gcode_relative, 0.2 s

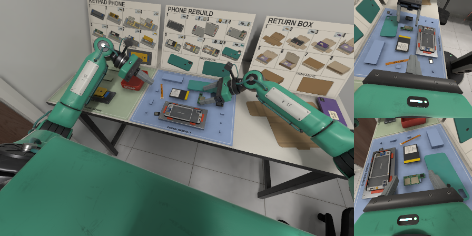R 620 75 38, -6 82 -57, 100 7 0, 84. L 557 308 98, 6 -82 -57, -100 -8 0, 0. Base. Camera 123 26 533, 54 20 -81, 34 -94 0

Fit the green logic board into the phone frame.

T1 G91 G1 X-0.3 Y2.5 Z-5.6 A0.1 B-0.4 C0.0 S81.5
T2 G91 G1 X0.0 Y0.0 Z0.0 A0.0 B0.0 C0.0 S0.5
